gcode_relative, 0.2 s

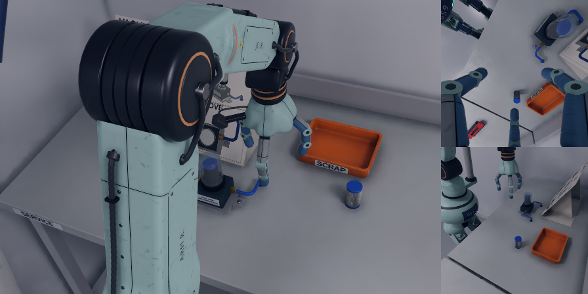R 398 12 225, 0 -1 -100, 99 14 0, 103, tips 0 -60 147, 51 30 147, -51 30 147. Base. Camera -214 -246 917, 61 37 -70, 43 -90 -10

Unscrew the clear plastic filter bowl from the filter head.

G91 G1 X2.8 Y15.8 Z-1.5 A-0.2 B0.1 C-8.0 S102.7
